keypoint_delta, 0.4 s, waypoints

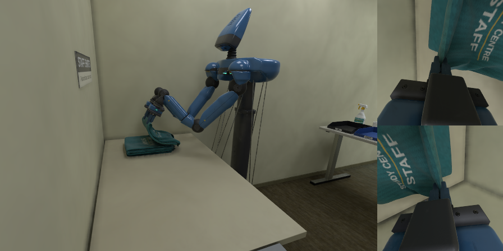R -319 354 1448, -46 88 -16, -82 -48 -30, 8. L -268 353 1307, -46 87 -17, 82 49 30, 8. Base. Camera 571, 1 27 96, 100 -3 0

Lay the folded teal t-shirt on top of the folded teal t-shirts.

R500501500496497499504501501 L500501500496497499503501501 B511501500
